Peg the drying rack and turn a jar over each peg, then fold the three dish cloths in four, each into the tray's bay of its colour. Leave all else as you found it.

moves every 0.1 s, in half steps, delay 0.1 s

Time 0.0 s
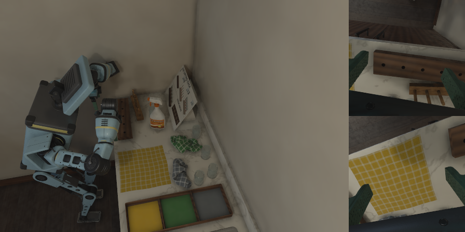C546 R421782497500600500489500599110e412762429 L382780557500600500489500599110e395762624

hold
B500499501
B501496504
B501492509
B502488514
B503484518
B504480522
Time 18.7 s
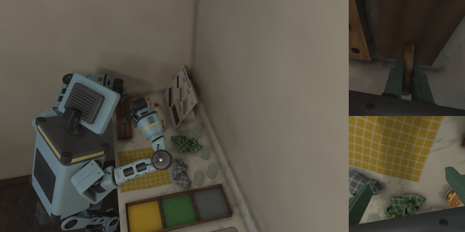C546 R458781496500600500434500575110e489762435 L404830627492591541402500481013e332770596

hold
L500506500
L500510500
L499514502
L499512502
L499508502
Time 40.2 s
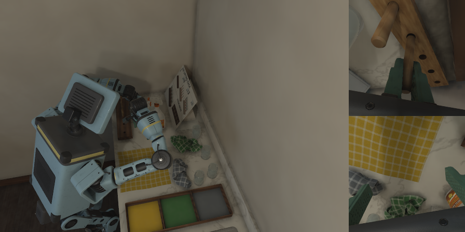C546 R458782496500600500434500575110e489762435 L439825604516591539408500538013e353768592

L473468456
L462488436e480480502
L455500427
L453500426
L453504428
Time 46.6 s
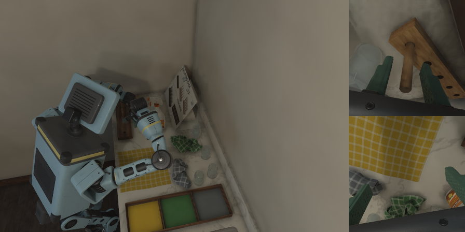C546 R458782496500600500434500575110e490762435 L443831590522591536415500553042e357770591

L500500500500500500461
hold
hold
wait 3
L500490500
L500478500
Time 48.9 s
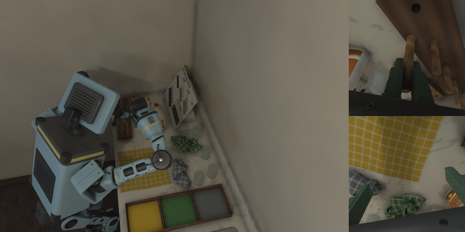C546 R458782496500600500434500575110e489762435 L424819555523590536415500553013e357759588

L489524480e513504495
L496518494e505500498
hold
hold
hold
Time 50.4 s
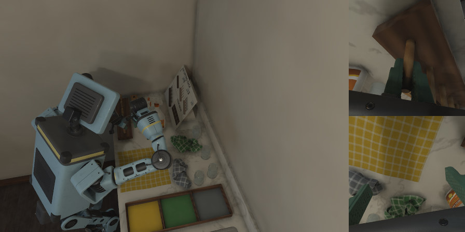C546 R458782496500600500434500575110e489762435 L421828548522591536416500553013e362762587

L501514498
L501512498
L500518500
L500522500
hold
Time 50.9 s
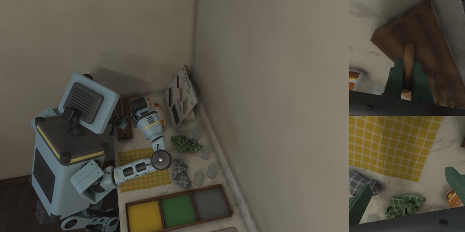C546 R458782496500600500434500575110e489762435 L421830548523590536415500553013e363763587

hold
L500516500
L500510500497500501529
L500508500
hold
hold
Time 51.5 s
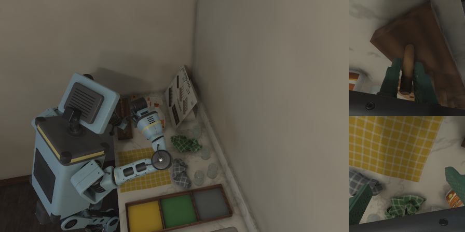C546 R458782496500600500434500575110e490762435 L421831548522591536416500553027e363764587

L500498500
L500498500
hold
hold
L497474497
L494448493
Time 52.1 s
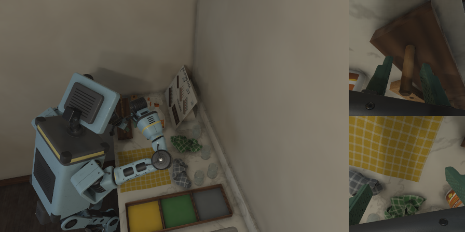C546 R458782496500600500434500575110e489762435 L421831548523591536415500553042e362764587

L494438493
L496440494498498499505
L500444504492490499500e478470500
L504454517486482496500
L505470524483478493500
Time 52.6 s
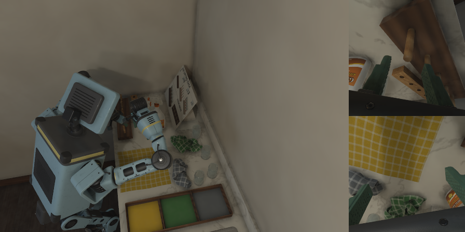C546 R458782496500600500434500575110e490762435 L421814547522592533413503549047e357755587

L507484529482474492500
L507494529479472493500
L509496530479474493505
L509498530479474493500
L507498529482474492500
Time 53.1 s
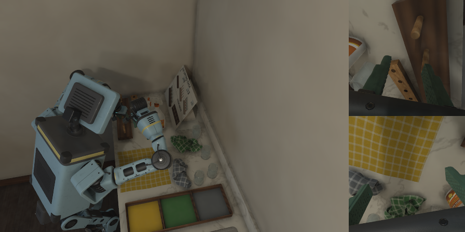C546 R458782496500600500434500575110e490762435 L422811554522595522405515527052e350758590

L507498529482474492500
L507498529479472493505
L509498530479472493500
L510496528482474492500
L509496530482474492500
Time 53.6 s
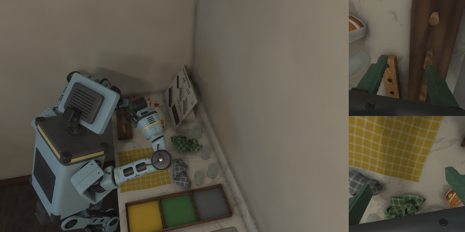C546 R458782496500600500434500575110e490762435 L425810563524597509403525495057e342764594

L512496529480474491505e479510504
L512496529479474493500e482508506
L511498531479474493500e482508506
L513500531482474492500e481512505
L513498530482474492505
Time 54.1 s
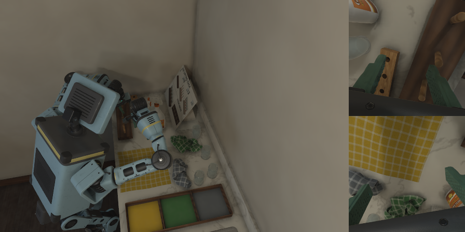C546 R458782496500600500434500575110e490762435 L427809571530595498409528470062e338766595

L517498527480474491500
L519500528479474493500
L523504527481472494500
L525506528482472492505
L528506527480474491500
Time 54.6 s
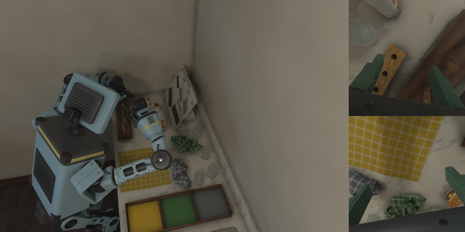C546 R458782496500600500434500575110e489762435 L432809578538592489422525443067e336770596

L531508529480474491500
L538512527482474492500
L544516525481474494504
L549520523479474493500
L555526524480472491500
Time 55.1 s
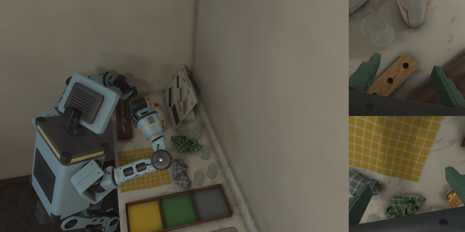C546 R458782496500600500434500575110e489762435 L441812586548586483441517421076e339774596

L559526521482472492500
L561524520482474492504
L561524520480474491500e541516491
L553526518482474492500
L532514512490484493500
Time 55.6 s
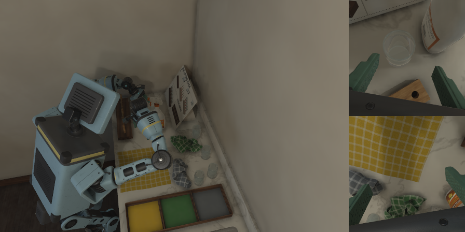C546 R458782496500600500434500575110e489762435 L457819592558579480463503407080e349780595

L509506504
hold
hold
L510514498
L520530493
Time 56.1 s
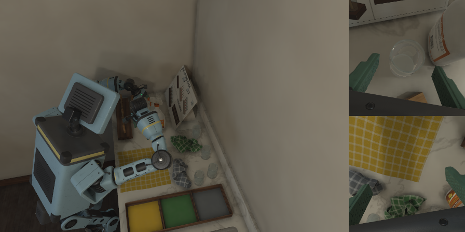C546 R458782496500600500434500575110e489762435 L461821593562576481470500405080e351782594

L524538491
L523538492
L522538494
L522536494
L518528494
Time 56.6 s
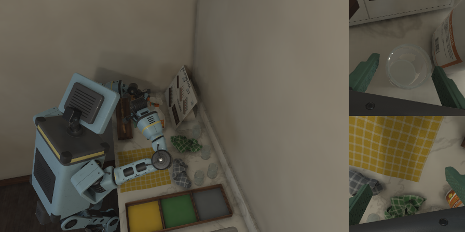C546 R458782496500600500434500575110e489762435 L467831591561576480470500405080e357786592

L515520496
L508510497
hold
hold
hold
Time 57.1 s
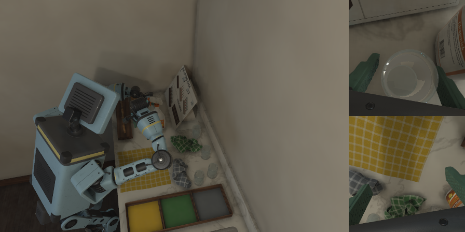C546 R458782496500600500434500575110e489762435 L470835590562576481470500405080e360789590

L500500500500500500494
hold
L500500500500500500494
hold
L500500500500500500494
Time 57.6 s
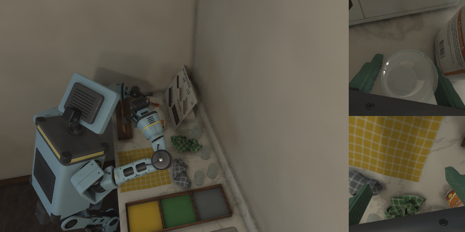C546 R458782496500600500434500575110e489762435 L470835590562576481470500405070e360789590

hold
L500500500500500500494
hold
L500500500500500500494
hold
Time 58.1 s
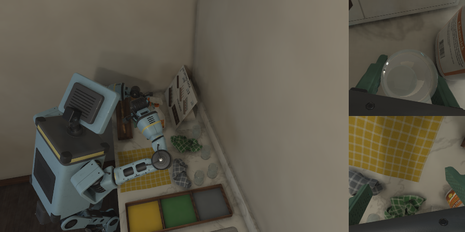C546 R458782496500600500434500575110e489762435 L470835590562576481470500405058e360789590

L500500500500500500494
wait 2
R495504507496510509500e498492499 L497482501e499500502
R491506511491520520497e496486498 L493462501e491478505
R487506514490524524500e496486498 L491450501499498502500
R487508514492524525500e497488497 L489446500497496501500
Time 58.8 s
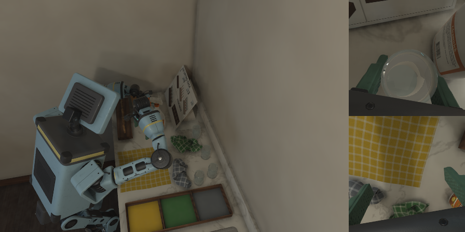C546 R457783498490599496442497581107e489760435 L469830591561576481470500405057e359787591

R487508514492524525500e497488497 L483438499490492502500
R487508514491524522497e496488498 L476428501483488504500
R487506516491524522500e498498504 L471422496479484504500
R487504514492524525500e502510505 L466428494478482506500
R489504515492522525500 L470436489476480505500
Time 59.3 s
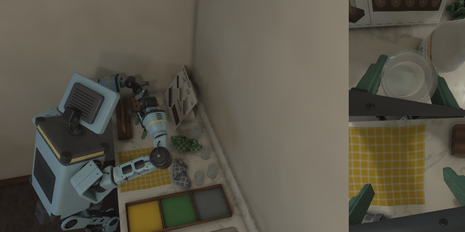C546 R453784502467594493463495593104e488758435 L463812590562576478481486403057e354778593

R489506515491522522497 L473454486475480507500
R488508517491524522500 L477466483473480506500
R488506517492524525500 L479470482474478504500
R490506518492524525500 L480480481474478504500
R490504518491524522497 L481484479473480506500
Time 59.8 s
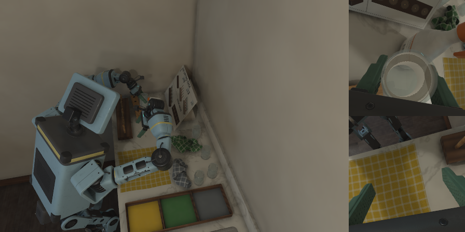C546 R450786506445584494485497599101e489763436 L457801586563573473502463407057e347773595

R490504518491524522507 L481486479475480507500
R490504518492524525500 L482488475475478507500
R490504518492524525500 L482492475473478506500
R490502518492522525497e504516495 L484494476473480506500
R490502519492522523500 L485494478474480504500
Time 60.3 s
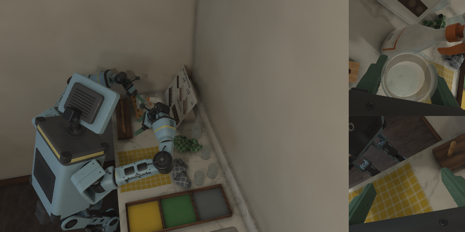C546 R448787511428569502508505600098e491769436 L452798579565569468522442421057e341773596

R490502519491524522496 L484496476473478506500
R490502519490524524500 L484494476473478506500
R490504519492524525500 L484496476473480506500
R491504520492524523500 L484496476476480505500
R493502521491524522500 L486498477476478505500
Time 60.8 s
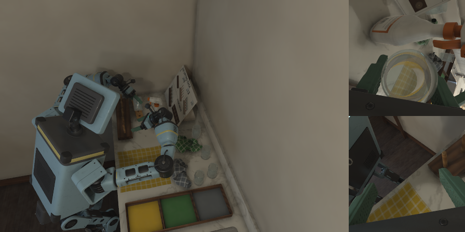C546 R445788517416552514527518595093e492774434 L448797573568564465540427444057e335773597

R493502521490524524500 L486498477473478506500
R493504521492524525496 L484500476473478506500
R494504519492524523500 L484498476473480506500
R494504519492524523500 L484498476473480506500e478492500
R494504519492524525500e503516484 L484498476473478506500e479488498
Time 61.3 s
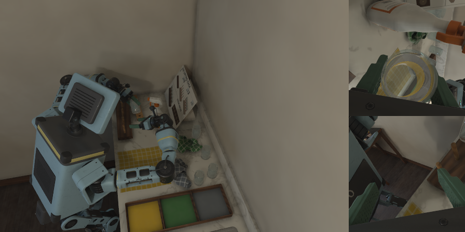C546 R443789522411535530542533584089e493780430 L444796566572559464553420473057e329772597

R496506520490524524497 L485496478476478505500
R495504522490524524507 L486498477476480505500
R495504522492524525500 L486500477473480506500
R496504520492522523500 L486498477473478506500
R496502520491522522497 L484498476473478506500
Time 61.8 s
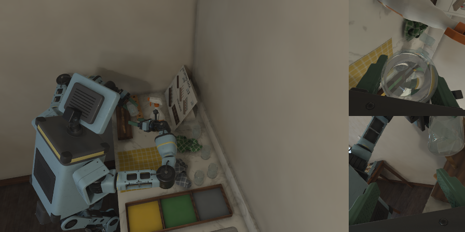C546 R442790528414518548550551570086e493786426 L440796560576555466559420504057e323770596

R498502521491524522500 L484498476473478506500
R498504521492524525500 L486498477473478506500
R498506519492524525500 L487498475473480506500
R498506519490524524497 L486498477473480506500
R498504521491524522500 L483498478473478506500
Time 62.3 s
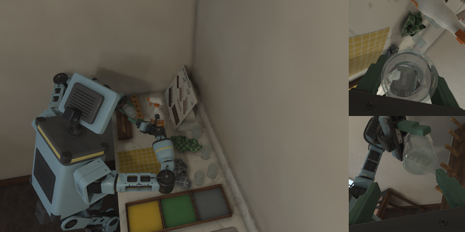C546 R441791534425504566550570552080e493792422 L435796553580551469559429538057e318767596

R498504519491522520500 L484496480476480505500
R500502511495514513500 L490496487486488503500e495488496
Le499490497
L501500498
hold
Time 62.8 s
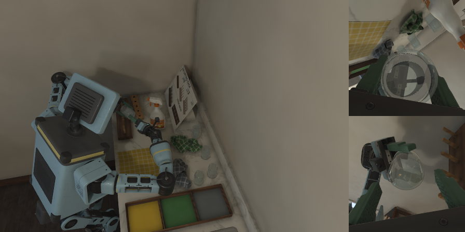C546 R441792537432500574548577543080e493794421 L433795550582549471557436551057e317766595

R498500504
R484500517
R469498532
R462500543
R465502542
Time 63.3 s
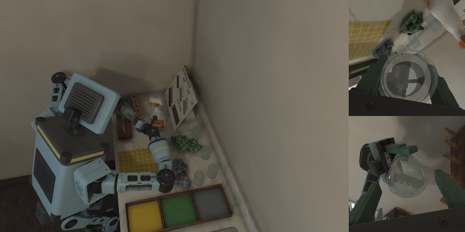C546 R437791542432500574548577543080e493794425 L433795550582549471557436551057e317766595

R470500535
R478498526
R487500514
hold
hold
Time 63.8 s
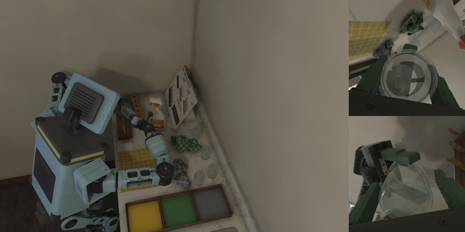C546 R430792549432500574548577543080e491794435 L433795550582549471557436551057e317766595

hold
R501498498502500501494
hold
R500500500500500500494
hold
R500500500500500500494
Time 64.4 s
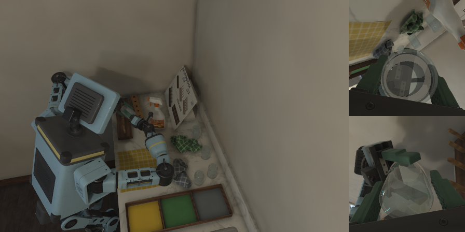C546 R430791549432500574548576544068e491794435 L433795550582549471557436551057e317766595

hold
R500500500500500500494
hold
R500500500500500500494
hold
R500500500500500500494
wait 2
L500500500500498500527
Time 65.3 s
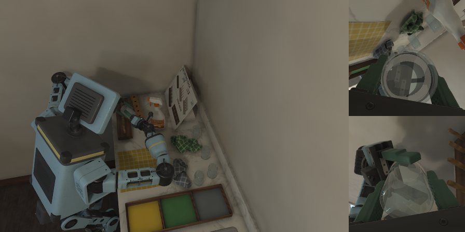C546 R430791549432500574547576544059e491794435 L433795550582549471557436551057e317766595

hold
hold
hold
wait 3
R500500500
hold
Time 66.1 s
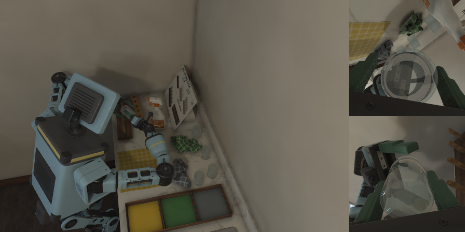C546 R430792549432500574548576544059e491794435 L433795550582549472556436552084e317766595

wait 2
L477486508
L456474516500502500500
L449470524506506496500
L455474524514512493500
L468482523519516491500
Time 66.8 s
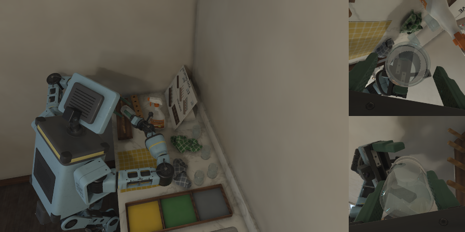C546 R430792549432500574548576544059e491794435 L426791553582549471556434550084e308767594

R500500500498500499500 L484490522521520487503
R496504500493498491500 L492496518523522486500
R491506501486496481500 L494498519523522486497
R490506498482496477500 L496498520523520486500
R490508498482496477500 L498500519523520486500
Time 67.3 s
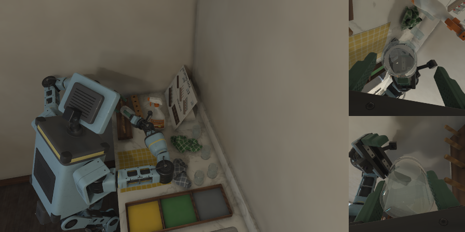C546 R429793549432511572554575539059e492782436 L421788559582545465554419522084e300773592

R493510497482494477500e489408515 L500502515525520487500
R494510498482494477500 L500502515525520487500
R495506496482496477500 L499500517523522486500
R493506495482496477500 L499502517523522488500
R494506498482494475500 L499502517523520488503
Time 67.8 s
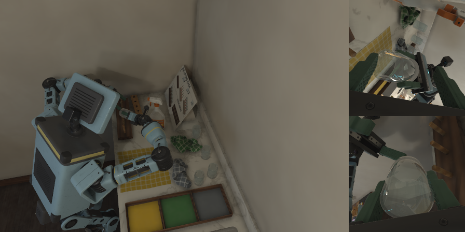C546 R427795548433535566566569531059e489763440 L420788563581544460546411495084e300775593

R494508498482494477500 L498502514523520486500
R494508498482496477500 L498502514523520486496
R493506495482496477500 L499502517523520486495
R493506495482494477500 L499502517523520486500
R495506496482494477500 L499502517523520486500
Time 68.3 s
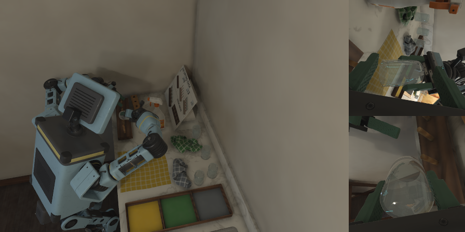C546 R426797547441560554579557523059e480745446 L420789568578543454531410468082e301778593

R495506496484496476500 L499502517524522489500
R496504494484496476500 L499502517524522489500
R496504494482494477500 L499502517523520486500
R495504496482494477500e465478526 L497502516523520486500
R495504496482494477500e471488527 L499502517523520486500e510496502
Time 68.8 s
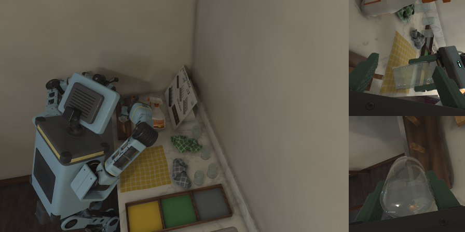C546 R425799546454579540589542519059e468732452 L420789573573545449511418444082e304779594

R497506497482496477500e472492529 L499502517523520486500
R497504497483496478500e473492528 L499502517523520488500
R495504496483494478500e472496529 L499504517523520488500
R495502496482494477500e472498529 L499502517523520486500
R495502496482496477500e473502532 L497504516523520486500
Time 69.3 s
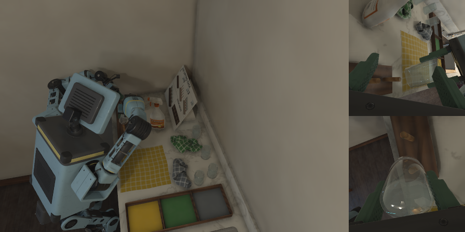C546 R424800545471593523595525518059e460730460 L420790577569548445489432427082e307779595

R495504496483496478500e475504533 L497502516523520488500
R497506497482494477500e472506534 L497504516523522488503
R496506498482494477500 L499502517523522486500
R493512501483496478500e466508538 L499502517523518488495
R489520506489496485500e481520535 L500502511514510493500
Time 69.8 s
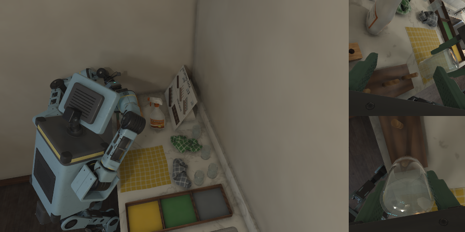C546 R423801544492599506598507520059e452731469 L419791582564551443466452419085e311780596

R485526511494498493500e487522529 L501502503505504498500
R490518509497500497500e490514518 L500502500
R497504503
hold
hold
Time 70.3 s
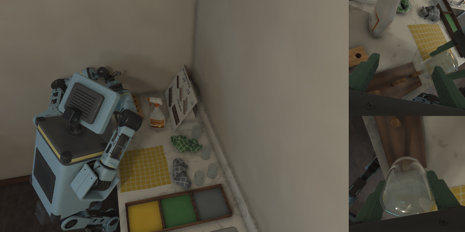C546 R420806545500600500598500521059e448735476 L419791583563553443461459418080e312780596

R500520500
R500538500
R500546500
R500546500
R497546501
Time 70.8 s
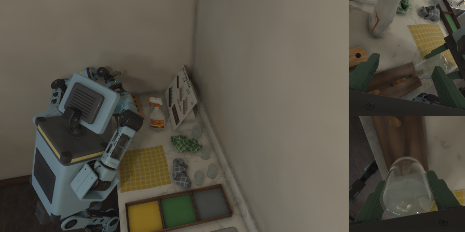C546 R420814545500600500598500521059e450738478 L419791583563553443461459418080e312780596

R497542501
R497540501
R500534500
R500524500
R498516499
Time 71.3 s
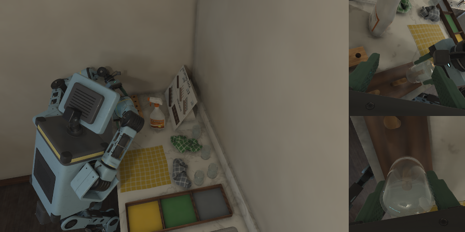C546 R420824546500600500598500521059e450742480 L419791583563553443461459418080e312780596

R498510499
R501508498
R503506499
hold
hold
R503502499500500500521
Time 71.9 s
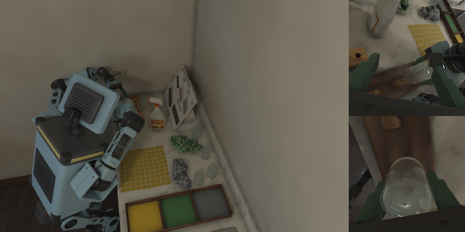C546 R420827545500600500598500521059e450743481 L419791583563553443461459418080e312780596

R503500499
hold
hold
hold
hold
hold
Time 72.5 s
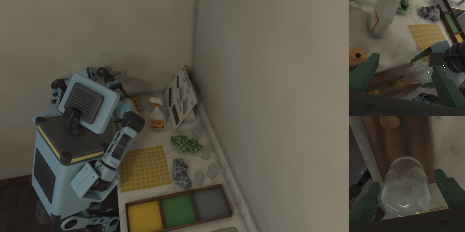C546 R420827545500600500598500521080e451743480 L419791583563553443461459418080e312780596

R500472500e494484493
R500446500e493472486
R499436502e494472484
R503440499
R519448486503506499500
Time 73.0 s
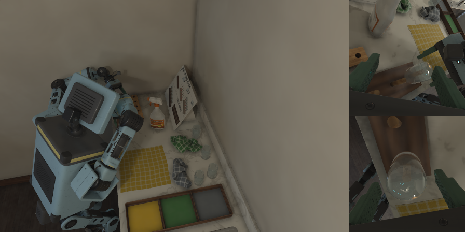C546 R420816545500600500598500521080e449738478 L419791583563553443461459418080e312780596

R535454469508512497500
R549474451510518496500e546474437
R560490441511522494500e565490430
R566496437512524492500e567498424
R567496440514524493500e564504421
